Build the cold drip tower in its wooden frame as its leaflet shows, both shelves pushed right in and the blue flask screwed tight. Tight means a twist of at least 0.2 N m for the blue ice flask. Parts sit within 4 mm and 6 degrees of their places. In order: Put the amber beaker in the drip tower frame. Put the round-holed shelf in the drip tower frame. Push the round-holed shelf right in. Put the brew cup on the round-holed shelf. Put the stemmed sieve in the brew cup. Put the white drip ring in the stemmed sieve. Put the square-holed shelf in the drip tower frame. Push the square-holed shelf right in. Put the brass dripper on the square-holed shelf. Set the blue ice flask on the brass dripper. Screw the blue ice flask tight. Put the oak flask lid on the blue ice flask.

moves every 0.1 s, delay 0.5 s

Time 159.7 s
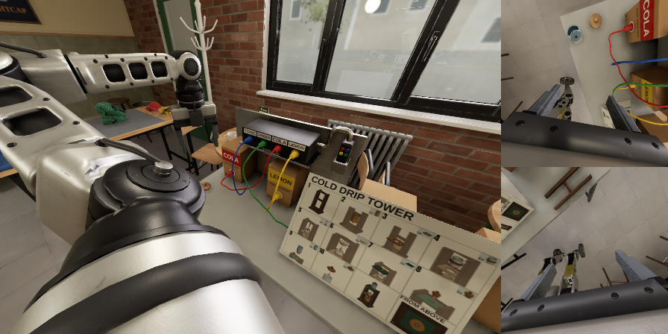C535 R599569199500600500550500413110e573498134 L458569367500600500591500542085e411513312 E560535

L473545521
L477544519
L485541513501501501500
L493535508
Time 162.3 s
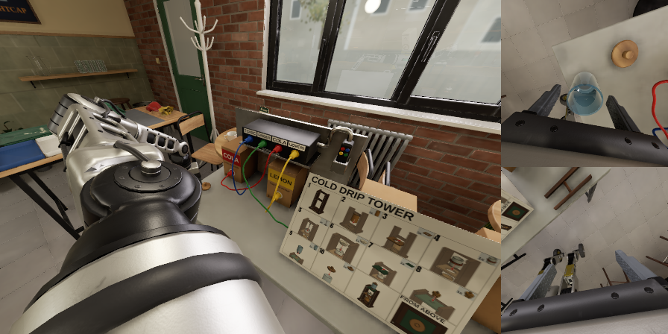C535 R599569199500600500550500413110e573498134 L433629385500600500592500539085e420529330 E560535

L500500500500500500490
hold
hold
hold
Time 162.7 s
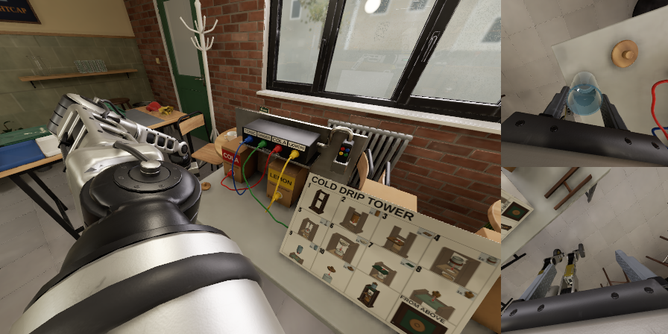C535 R599569199500600500550500413110e573498134 L433629385500600500592500540056e420530330 E560535

hold
L500494500
L500486500
L500474498
L501463495
L503454490
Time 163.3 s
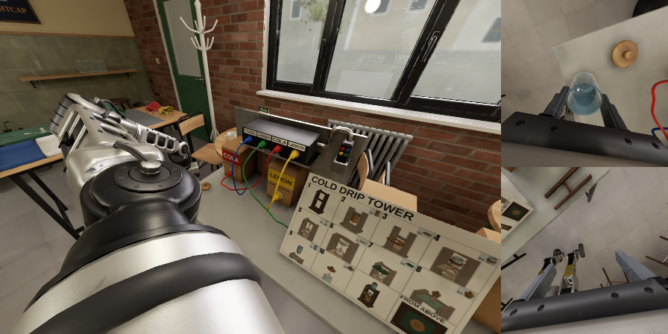C535 R599569199500600500550500413110e573498134 L433629385500600500592500539056e420530330 E560535

L505450484
L506447479e485482471
L508446475
L510446474
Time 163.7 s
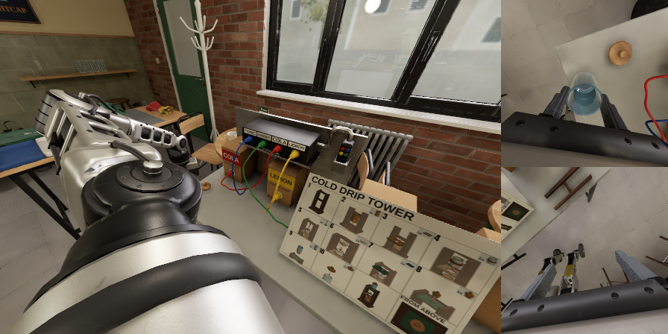C535 R599569199500600500550500413110e573498134 L433618385500600500592500539056e417525325 E560535

L511448474
L510448474
L509448474
L510448475e495495480
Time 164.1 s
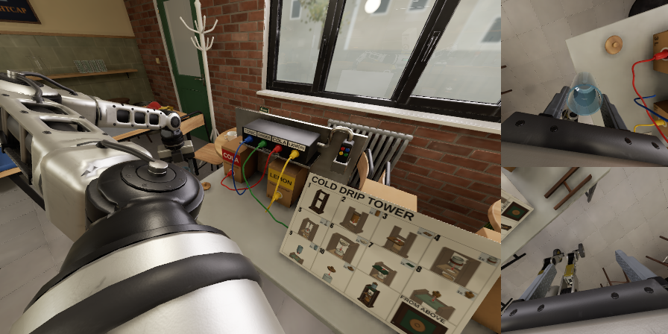C535 R599569199500600500550500413110e573498134 L436595376500600501592500539056e410516312 E560535

L510449476e493508486
L508453478e494510491
L507460480
L506472486
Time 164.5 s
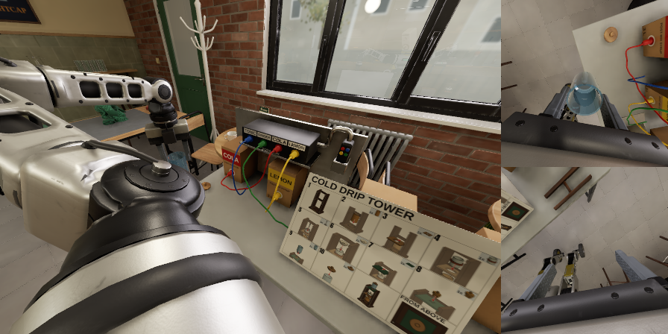C535 R599569199500600500550500413110e573498134 L440572365500600501592500539056e408508300 E560535

L504484492
L502493497
hold
hold
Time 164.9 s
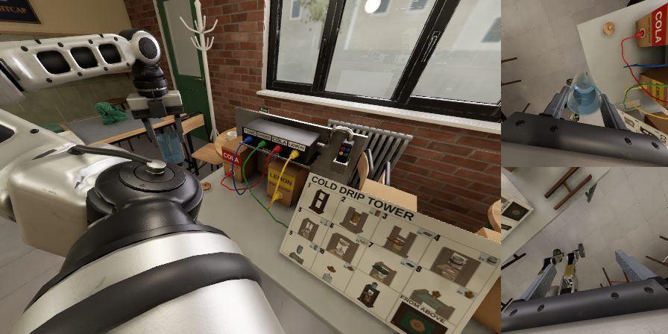C535 R599569199500600500550500413110e573498134 L444551355500600501592500539056e406510295 E560535

B500500499
B500500494
B500500483
B500500471
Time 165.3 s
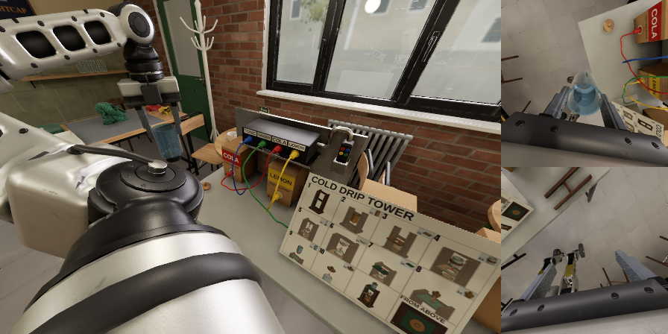C535 R599569199500600500550500413110e573498134 L445547353500600500592500539056e406509294 E560535

R500500499 L501499500 B500500460
B500500450
R500500499 B500500441
L501500500 B500500434
B500500429
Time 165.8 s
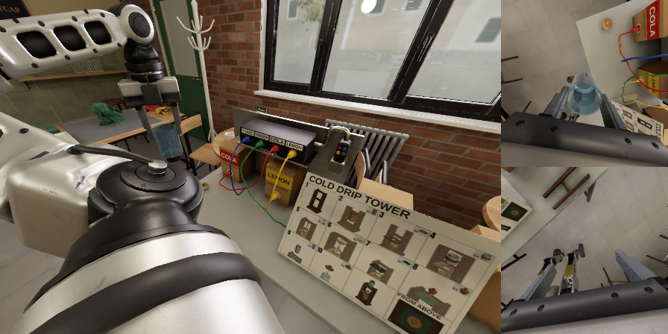C535 R599569199500600500550500413110e573498133 L445547353500600500592500539056e406509294 E560535

B500500426
L500499500 B500500425
B500500425
B500500427
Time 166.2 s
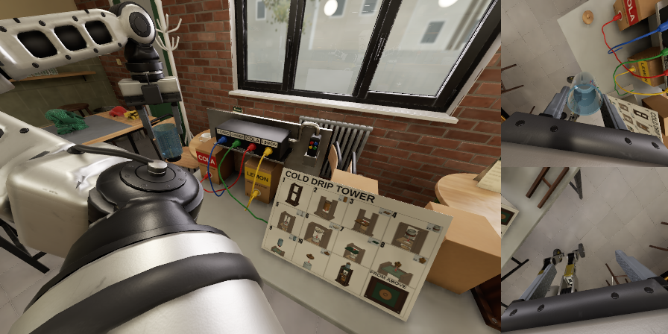C535 R599569199500600500550500413110e570499131 L445547353500600500592500539056e408509296 E560535

B500500432
B500500438
B500500446
B500500455
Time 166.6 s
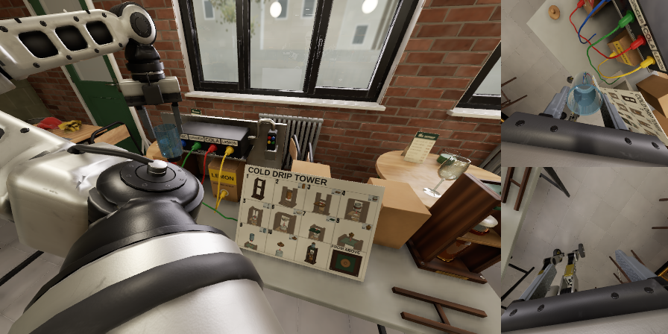C535 R599569199500600500550500413110e570499131 L445547353500600500592500539056e408509297 E560535

L499500500 B500500466
B500500477
R500500501 B500500489
L499500499 B506500498
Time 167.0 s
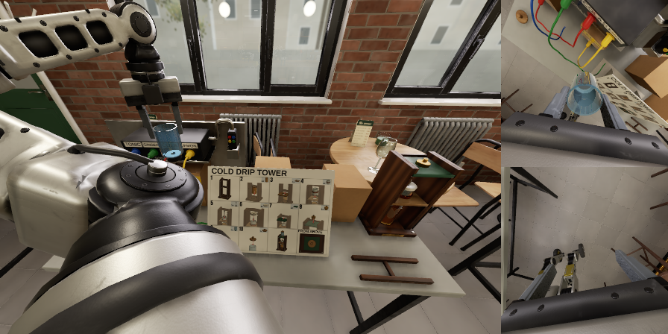C535 R599569199500600500550500413110e571499132 L445547353500600500592500539056e407509296 E560535

B519500501
L501500501 B535500501
B546500500
B551500500
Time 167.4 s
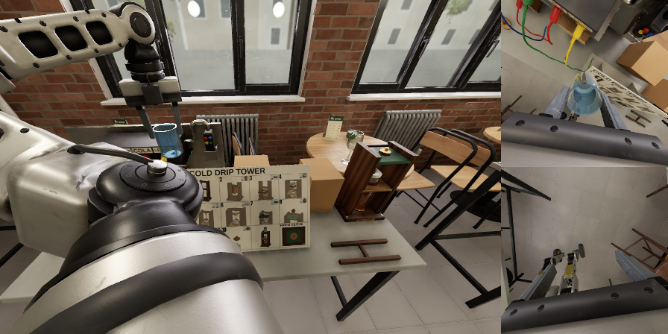C535 R599569199500600500550500413110e573499133 L445547353500600500592500539056e406509294 E560535

B549500501
B541500501
B527500500
B511500499
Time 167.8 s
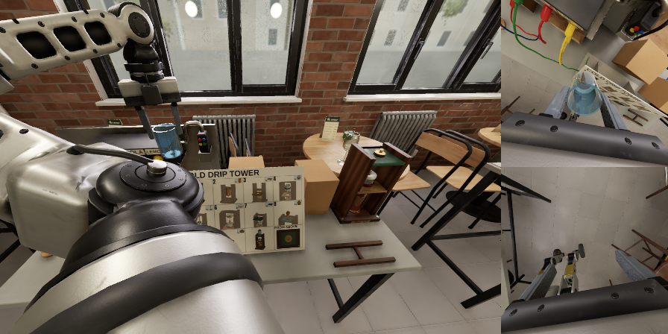C535 R599569199500600500550500413110e576498135 L445547353501600501592499539056e409509296 E560535

B501500493
B498500481
L501499500 B499500467
R501501500 B500500455
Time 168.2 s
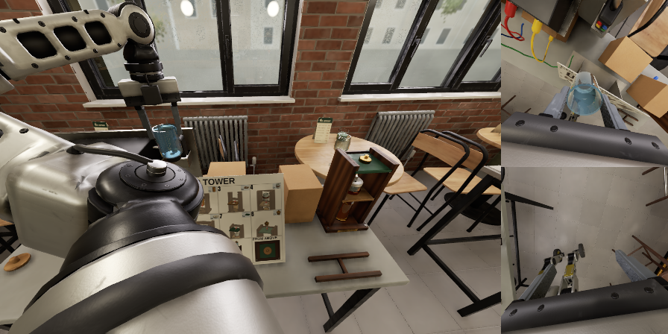C535 R599569199500600500550500413110e573498133 L444547353500600500592500539056e405509294 E560535

B500500444
R500500499 B500500436
R500500499 L501499500 B500500430
B501500427
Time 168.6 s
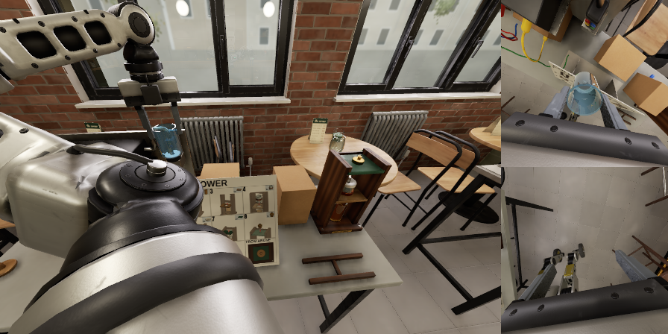C535 R599569199500600500550500413110e572498132 L445547353501600500592499539056e407509295 E560535

B501500427
B500500430
B500500434
B500500441
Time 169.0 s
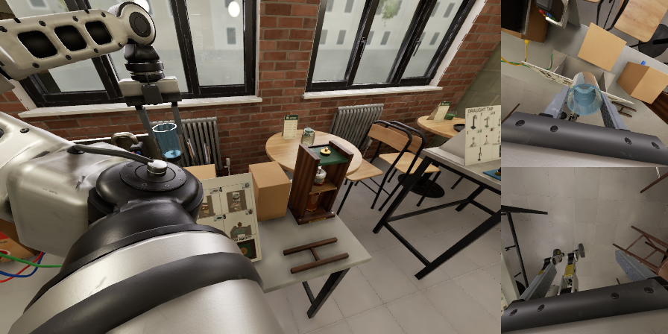C535 R599569199500600500550500413110e573499133 L445547353500600500592500539056e406509294 E560535

L500500500 B500500451
L499500500 B500500463
B500500476
R500500501 B500500489
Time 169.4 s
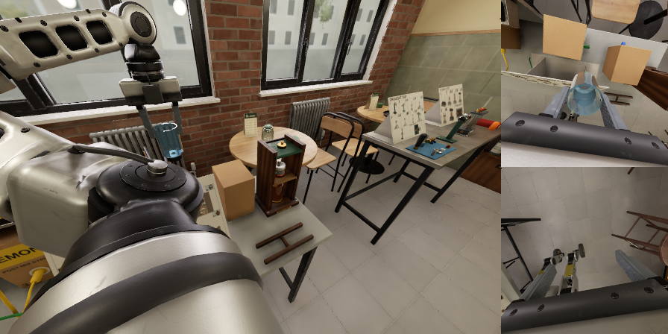C535 R599569199500600500550500413110e573499133 L445547353500600500592500539056e406509294 E560535

L499500499
hold
hold
hold
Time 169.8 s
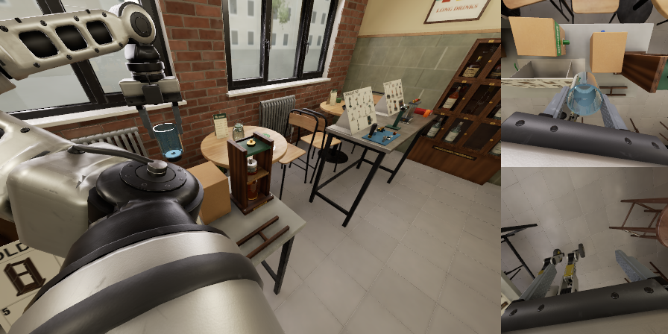C535 R599569199500600500550500413110e573499133 L445547353500600500592500539056e406509294 E560535

hold
L505500503500497500500
L510499507500493500500
L519499514500488500500
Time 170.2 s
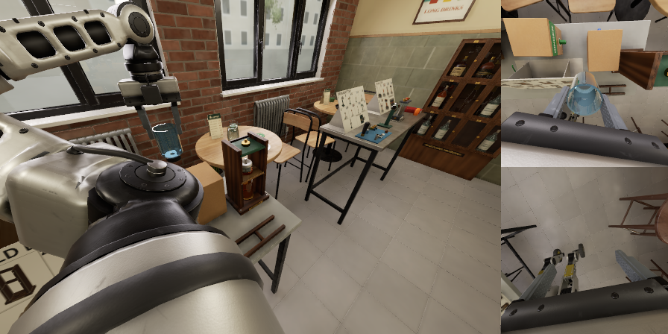C535 R599569199500600500550500413110e573498133 L445547353500600500592500539056e406509294 E560535

L527498521500483500500
L535497527500477500500
L542496532500472500500
L545497534500471500500
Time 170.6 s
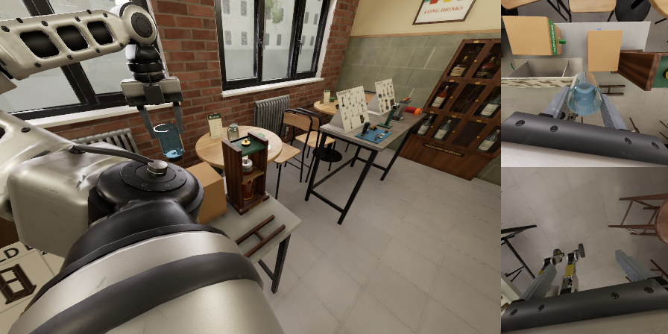C535 R599569199500600500550500413110e573498134 L446547353500600500591500542056e406508295 E560535

L546498534501471500500e534491541
L545497533501470500500e537491537
L544496532501470499500e540493534
L542496531501472499500e539498531
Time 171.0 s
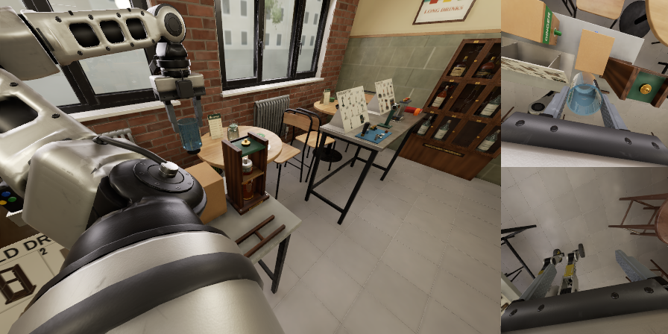C535 R599569199500600500550500413110e573498133 L459546364500600500574500567056e412504306 E560535

L539496529501474500500
L534497527501476500500
L530497523501479499500
L523497517501484499500
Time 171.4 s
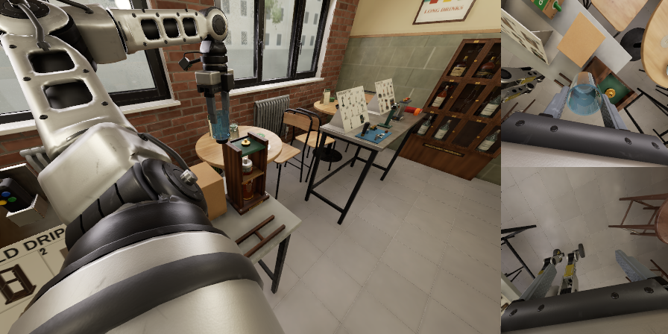C535 R599569199500600500550500413110e573498133 L481544380500600500532500595056e432498329 E560535

L515498511501490500500
L509498506501495500500
hold
hold
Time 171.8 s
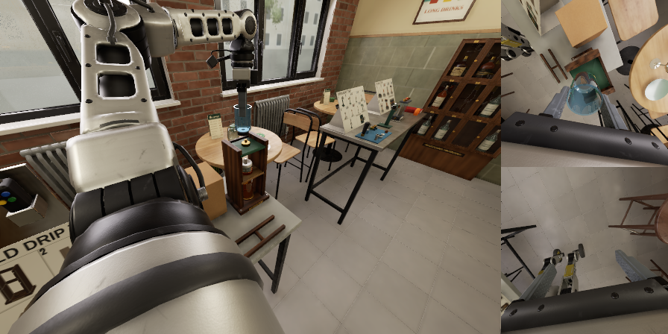C535 R599569199500600500550500413110e573498133 L497544392500600500495500600056e449496338 E560535

hold
hold
L497504500
L493508499
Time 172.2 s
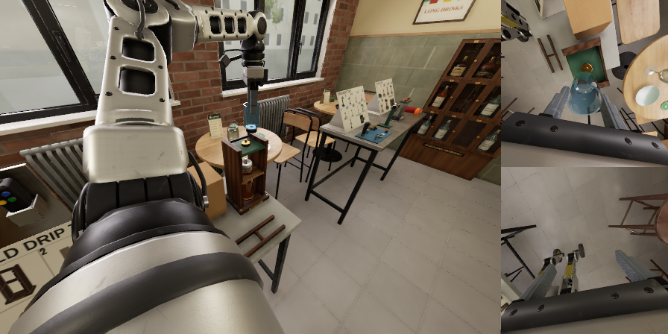C535 R599569199500600500550500413110e573498133 L501544395500600500485500599056e456495339 E560535

L490512499499500500500
L489513500
L491510500
L494507499
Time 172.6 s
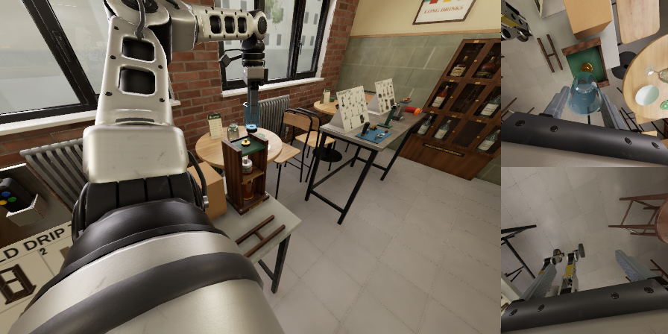C535 R599569199500600500550500413110e573498133 L501544395500600500485499599056e455495339 E560535

L497503499
hold
hold
hold
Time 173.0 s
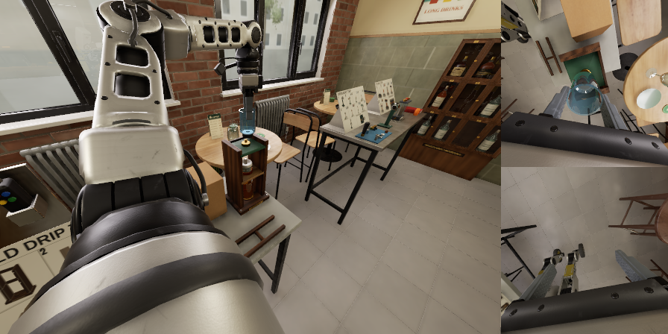C535 R599569199500600500550500413110e573498133 L497549395500600500485500599056e451498339 E560535

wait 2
L499499500
L499500500
L500502500
L500504500
L500505500
L500504500
L500504499
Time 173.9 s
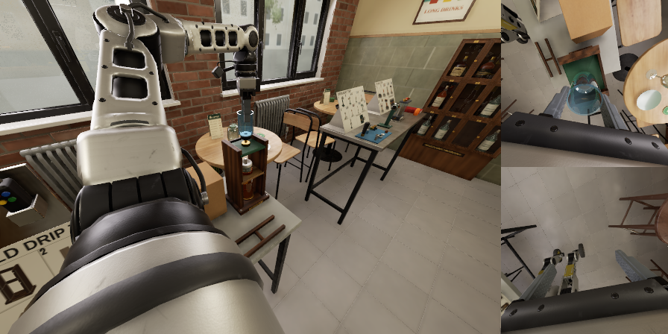C535 R599569199500600500550500413110e573498133 L495550394500600500485500599056e449499339 E560535

L500504499
L500503500e501498499
L500502500
L500502500
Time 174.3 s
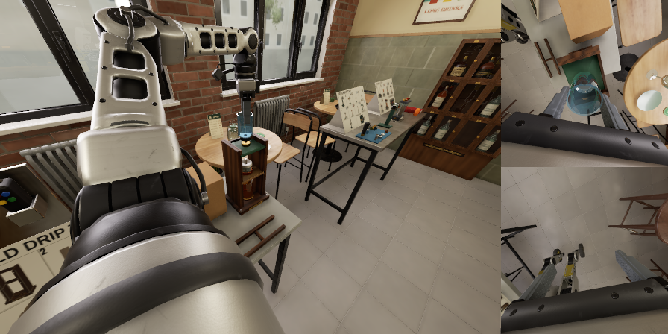C535 R599569199500600500550500413110e573498133 L495552395500600500485500599056e449500340 E560535

hold
hold
L500503501500521500500
L500503501500542500500
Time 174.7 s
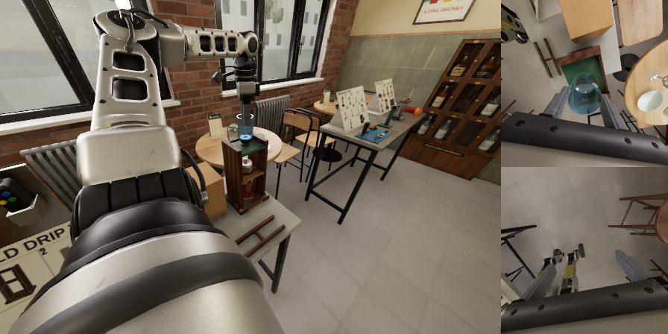C535 R599569199500600500550500413110e573498133 L495553394500600500485500599056e449500340 E560535

L500503500500549500500
L500503500500549500500e497507503
L500503500500549500500
L500503501500550500500
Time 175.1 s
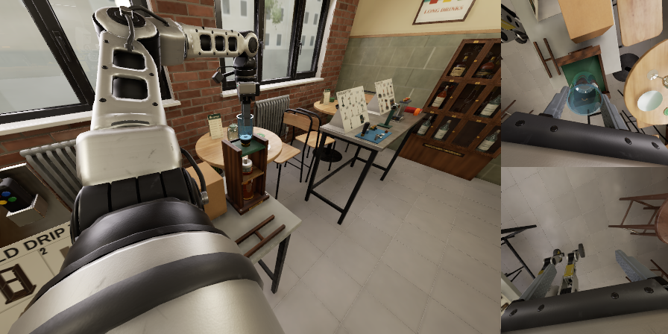C535 R599569199500600500550500413110e573498134 L495553395500600500498500600056e448500340 E560535

L500503501500550500500
L500503500500549500500
L500503500500549500500e497507501
L500503501500550500500
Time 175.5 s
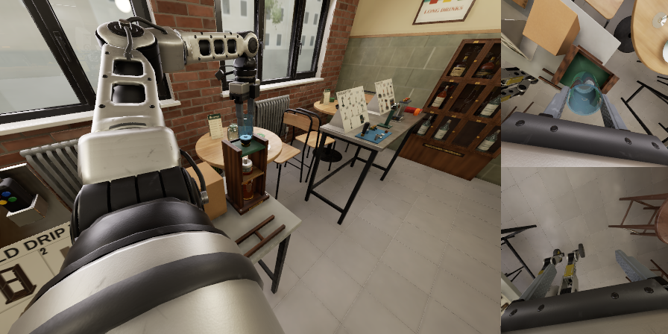C535 R599569199500600500550500413110e573499134 L495554394500600500558500581056e447503341 E560535

L500503501500550500500
L500503501500546500500
L500503501500529500500
hold
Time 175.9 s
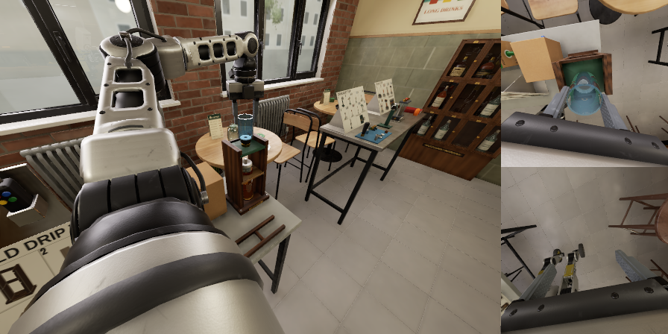C535 R599569199500600500550500413110e573498134 L495554394500600500598500520056e446507342 E560535

L500503501501502500500
hold
hold
L500500501500500500500
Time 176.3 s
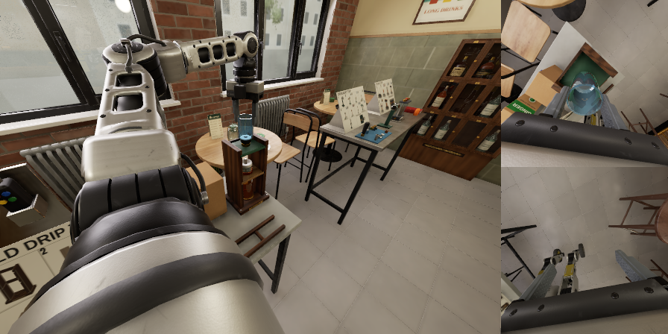C535 R599569199500600500550500413110e573498134 L495554394500600500587500451056e446510343 E560535

hold
hold
hold
L500501500500500500514
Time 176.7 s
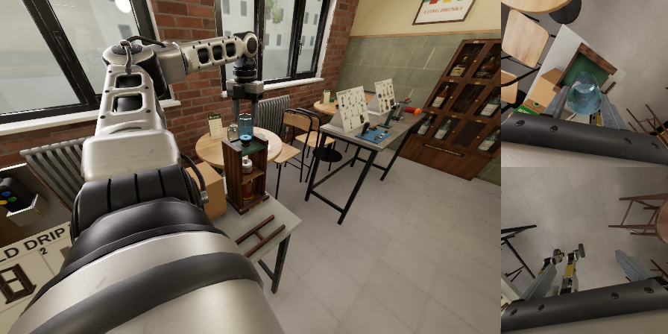C535 R599569199500600500550500413110e573498134 L495554394500600501587501450056e445510343 E560535

L500501500500500500511
L500500500500499500500
L500500501501482500500
L500501502500460500500
L500502502500448500500
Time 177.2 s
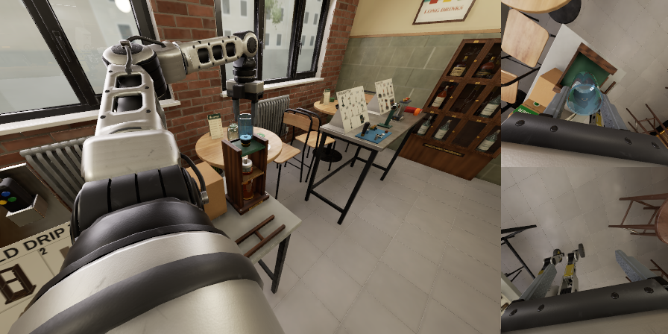C535 R599569199500600500550500413110e573498134 L495554394500600500587500450059e445510343 E560535

L500501501500446500500
L500500499500446500500e501492497
L500500500500445500500
L500500500500446500500
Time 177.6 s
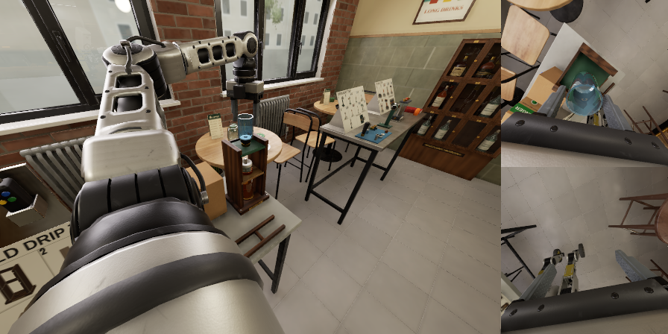C535 R599569199500600500550500413110e573498134 L495554394500600500595500468067e446510343 E560535

L500500500500446500500
L500499500500446500500e502490496
L500500500500446500500
L500500500500445500500
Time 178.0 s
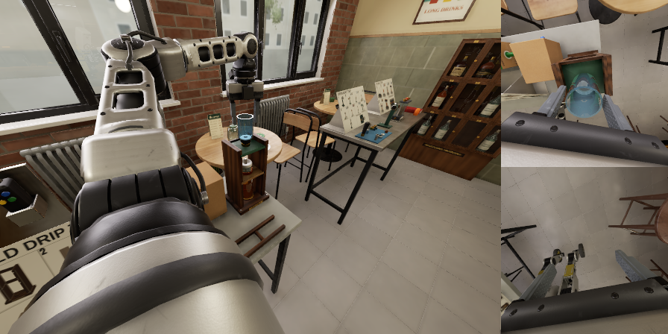C535 R599569199500600500550500413110e573498133 L495554394500600500588500548067e446507342 E560535

L500501500500445500500e503490496
L499500500500446500500
L500499500500446500500
L500500500500446500500e506488495
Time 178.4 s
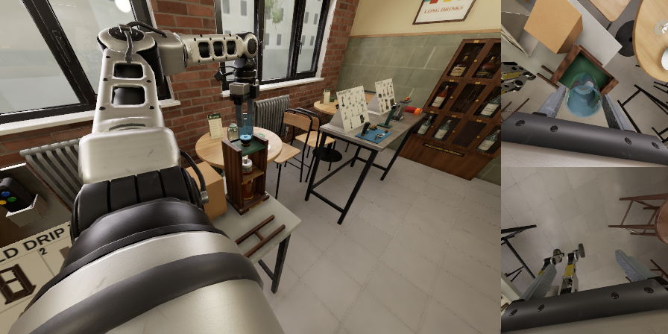C535 R599569199500600500550500413110e573498133 L495554394500600500524500597067e447503341 E560535

L500501500500446500500
L500500500500446500500
L500500500500446500500e508487494
L500500500500446500500
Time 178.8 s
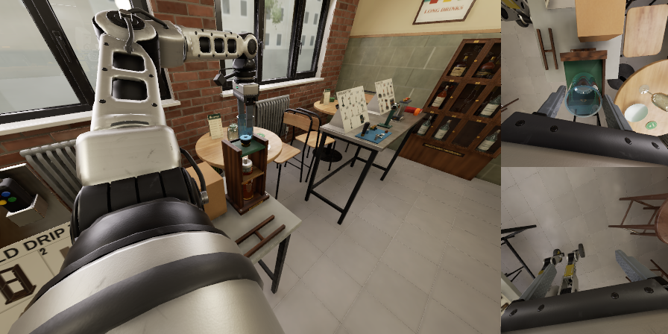C535 R599569199500600500550500413110e573498133 L495554395500600500454500589067e448500340 E560535

L500499500500446500500
L500499500500446500500
L500500500501446500500
L500500500500446500500e501498499
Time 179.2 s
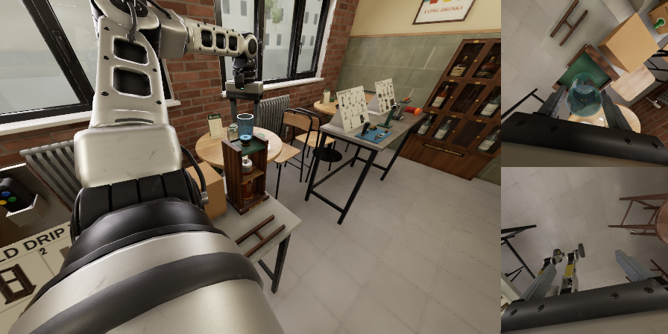C535 R599569199500600500550500413110e573498134 L495554395500600500403500526067e451495338 E560535

L500500500500446500500
L500501501500446500500e500500500
L500500500500446500500e497503501
L500500500500445500500
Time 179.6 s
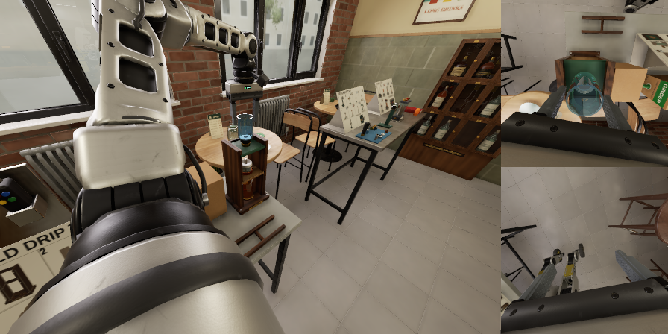C535 R599569199500600500550500413110e573498133 L495554395500600500422500438067e456489335 E560535

L500500500500447500488
L500500500500464500500
hold
L500500500500498500496
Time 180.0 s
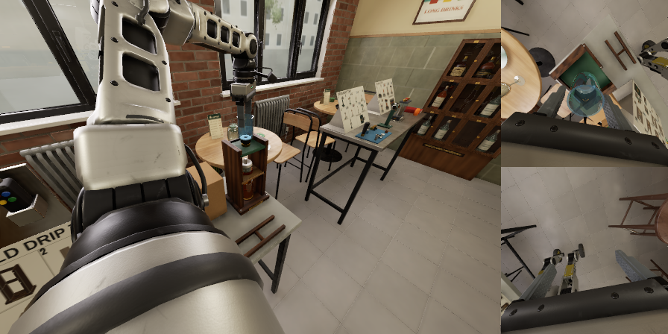C535 R599569199500600500550500413110e573498133 L495554395500600500482500402067e456489335 E560535

hold
hold
hold
hold
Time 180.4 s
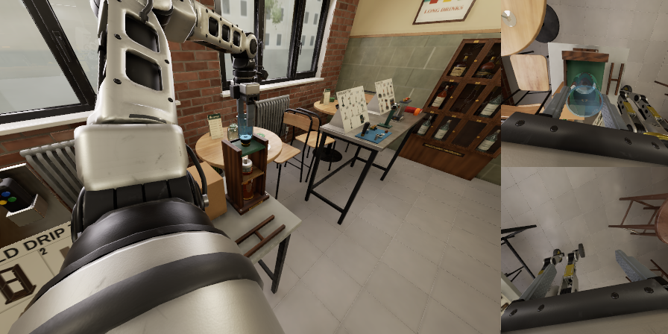C535 R599569199500600500550500413110e573498134 L495554395500600500553500415058e458487334 E560535

L500500500500523500500
L500500500500545500500
L500500500500553500500
L500500500500553500500
L500500500500553500500e491511505
L499500500500554500500
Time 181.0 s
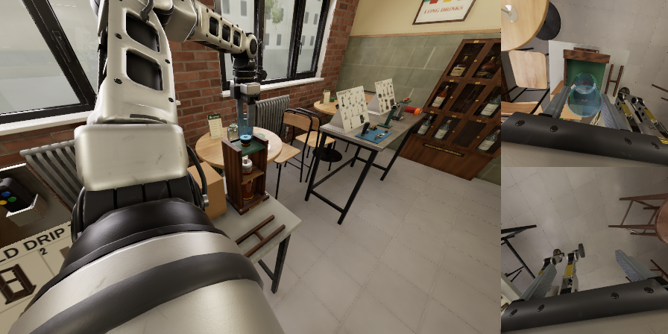C535 R599569199500600500550500413110e573498134 L495554394500600500541500409058e457488335 E560535

L499500500500554500500
L499501500500554500500e494511504
L499501500499554500500
L499501500499553501500
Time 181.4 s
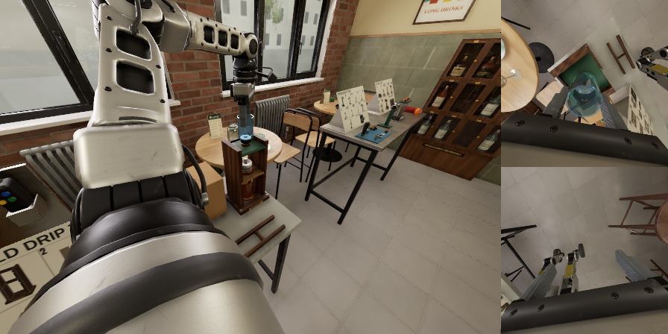C535 R599569199500600500550500413110e573498133 L495554394499600500472500404058e453493337 E560535

L499500500500553501500
L499500500500554501500e497508503
L499500500500554501500
L499501500500553501500
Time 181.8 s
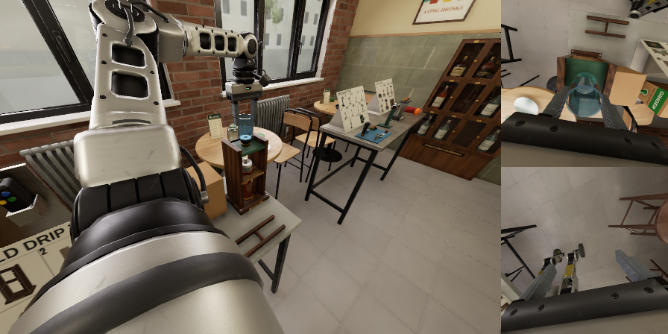C535 R599569199500600500550500413110e573498134 L495554395500600500406500465058e448499339 E560535

L499501500500553501500
L499501501500554501500
L499501501500554501500e500504502
L499501501501554501500
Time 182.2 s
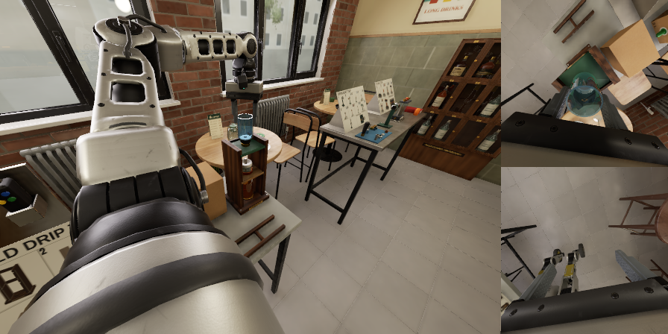C535 R599569199500600500550500413110e573498133 L495554394500600500406500535058e447503340 E560535

L500501501501554501500
L500500501501554501500
L500500502501553500500
L500500502501553500500
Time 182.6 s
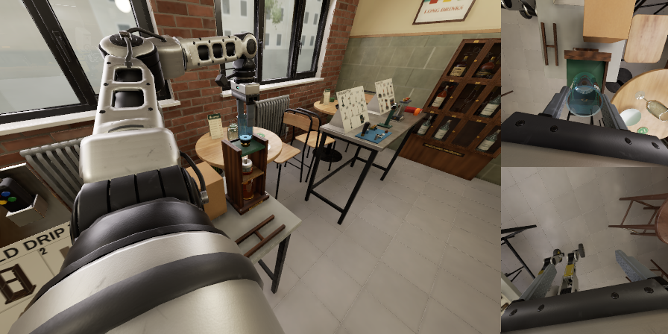C535 R599569199500600500550500413110e573498134 L495555394501600499471501596058e446507342 E560535

L500500502501554500500
L500500502501554500500
L500500501501554500500
L500500501501554500500
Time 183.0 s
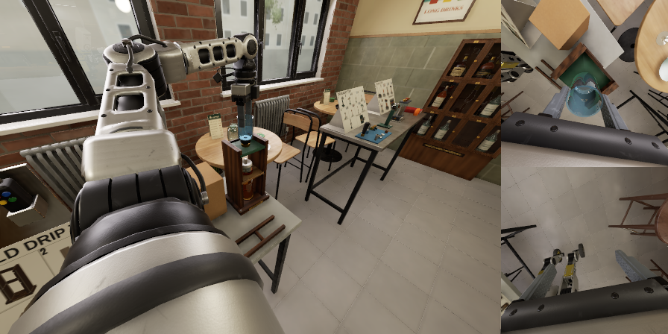C535 R599569199500600500550500413110e573498134 L495555394500600499541501591058e446510343 E560535

L500500501501554500500
L500500501501550500500
L500500501501531500500
hold
